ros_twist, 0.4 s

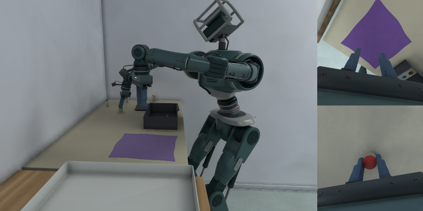R 487 -476 869, 29 -6 -96, -21 -98 0, 29. L 560 159 1045, 0 0 -100, 0 -100 0, 45. Base. Camera 895 1083 1284, -39 -88 -25, -91 41 0

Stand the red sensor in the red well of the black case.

right_twist: {linear: {x: -0.005, y: 0.039, z: 0.162}, angular: {x: 0.00, y: 0.00, z: 0.26}}
right_gripper: {position: 0.000}
left_twist: {linear: {x: 0.000, y: 0.000, z: 0.000}, angular: {x: 0.00, y: 0.00, z: 0.00}}
left_gripper: {position: 0.045}
cmd_vel: {linear: {x: 0.000, y: 0.000}, angular: {z: 0.000}}
